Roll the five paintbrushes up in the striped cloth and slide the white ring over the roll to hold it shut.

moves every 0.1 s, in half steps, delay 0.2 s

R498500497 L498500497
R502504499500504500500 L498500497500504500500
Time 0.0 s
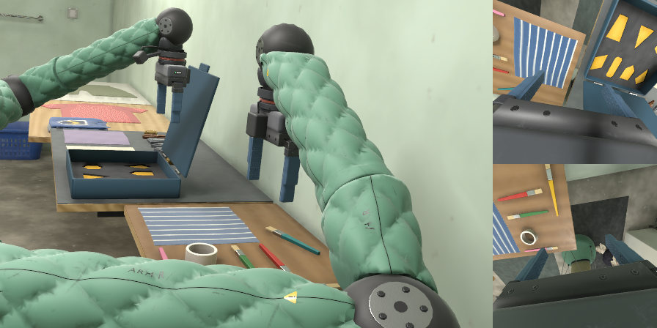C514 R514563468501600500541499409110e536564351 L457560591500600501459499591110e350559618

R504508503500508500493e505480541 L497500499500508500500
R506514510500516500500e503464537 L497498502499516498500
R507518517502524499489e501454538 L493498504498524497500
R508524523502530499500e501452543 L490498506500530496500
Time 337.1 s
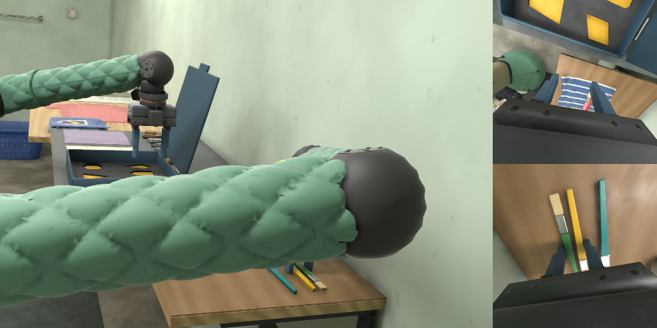C514 R538618513500600499409500460034e535542383 L447585588501600500592499540059e332562617

R500500496500500500497
hold
hold
R499502498
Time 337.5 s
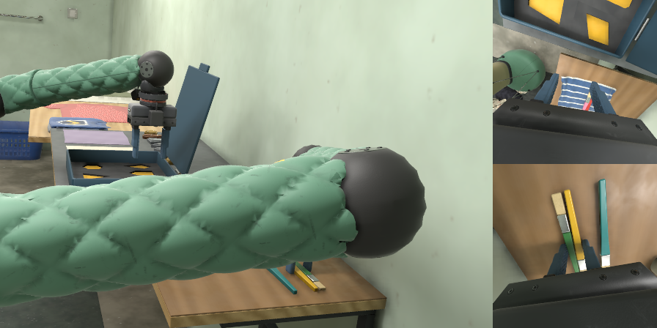C514 R539618513500600499409500460028e535542383 L447585588501600500592499540059e332562617

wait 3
R501500497502500499497
R501500497502500499496
R498500497500500500508
R498500497500500500497
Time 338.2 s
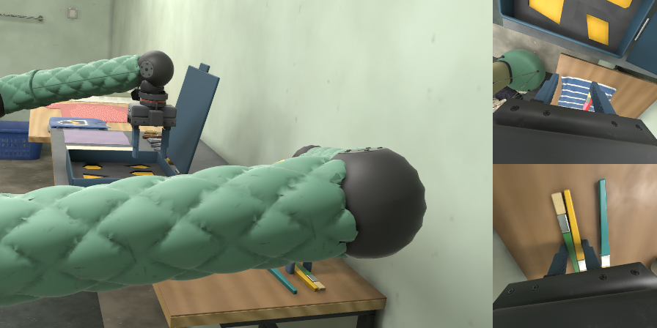C514 R539618513501600499409500460029e535542383 L447585588501600500592499540059e332562617

hold
hold
R501502497500500500496
R501502497500500500508
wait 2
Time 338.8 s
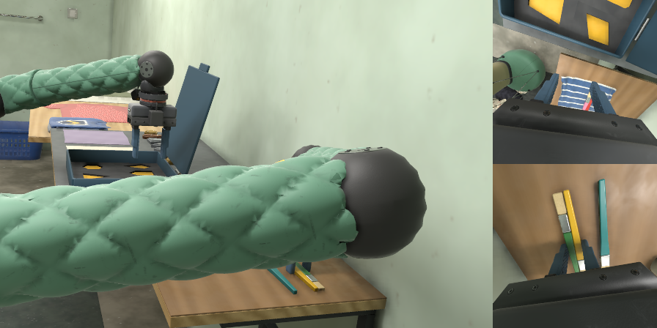C514 R538618513500600499409500460026e535542382 L447585588501600500592499540059e332562617

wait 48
R501496497
R501490497e494492547
R501480497
R499472498
R495474503
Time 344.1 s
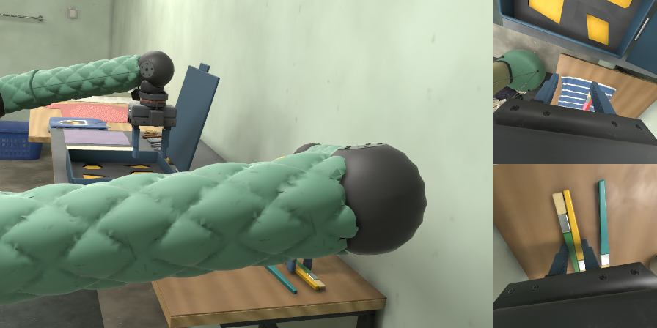C514 R539616513501600499409500460026e534541383 L447585588501600500592499540059e332562617

R487476510
R473482522
R460488531
R452492541
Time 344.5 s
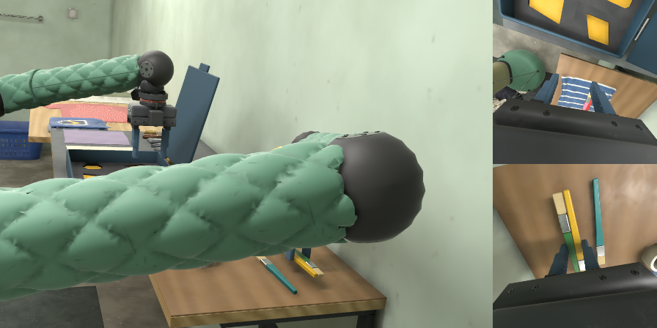C514 R537611514500600499409500460026e534538383 L447585588501600500592499540059e332562617

R446494544500498500500
R446494544e480494596
R448496543
R448494543
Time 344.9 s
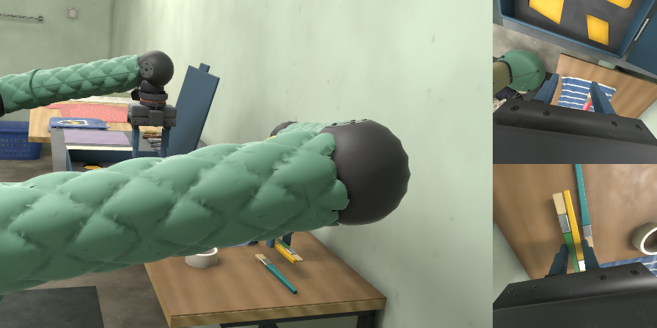C514 R528609523501600499409500459026e532536392 L447585588501600500592499540059e332562617

R447496541
R447498541
R448500543
R449502540
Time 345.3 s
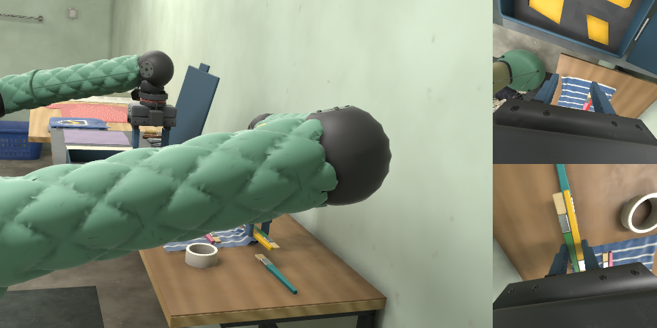C514 R515608534501600499409500459026e530534403 L447585588501600500592499540059e333562617

R448504538
R450504537e467506592
R448506538e465506593 Le477506497
R445506537
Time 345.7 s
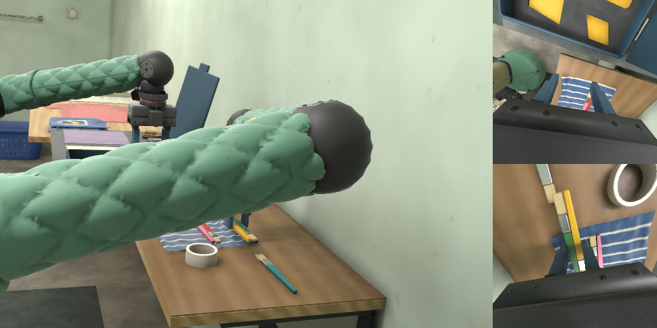C514 R504608543500600499409500459026e527534413 L447585588501600500592499540059e333562617

R445506537
R451508535
R455508530
R470508519
